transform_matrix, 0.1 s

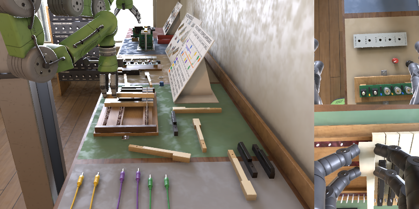R 191 -51 87, -2 0 -100, 10 99 0, 15, tips 18 -15 145, 18 16 146, -18 16 146, -18 -15 146. L 283 655 261, 9 52 -85, 99 -17 0, 126, tips 18 74 147, 18 -74 147, -18 -74 147, -18 74 147. Base. Camera 243 -1036 486, 12 90 -42, 99 -13 0
right matrix: -0.994 0.105 -0.015 0.191 0.105 0.994 0.002 -0.051 0.016 0.000 -1.000 0.087; gripper: 0.015; thumb: 0.018 -0.015 0.145; index: 0.018 0.016 0.146; middle: -0.018 0.016 0.146; ring: -0.018 -0.015 0.146
left matrix: 0.144 0.985 0.090 0.283 0.838 -0.170 0.518 0.655 0.526 0.000 -0.850 0.261; gripper: 0.126; thumb: 0.018 0.074 0.147; index: 0.018 -0.074 0.147; middle: -0.018 -0.074 0.147; ring: -0.018 0.074 0.147
base: 0.000 0.000 0.000

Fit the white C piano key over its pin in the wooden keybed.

right matrix: -0.995 0.101 -0.021 0.190 0.101 0.995 0.007 -0.051 0.022 0.005 -1.000 0.085; gripper: 0.000; thumb: 0.018 0.013 0.130; index: 0.018 -0.026 0.118; middle: -0.018 -0.026 0.118; ring: -0.018 0.026 0.118
left matrix: 0.144 0.985 0.090 0.282 0.838 -0.170 0.518 0.655 0.526 0.001 -0.851 0.262
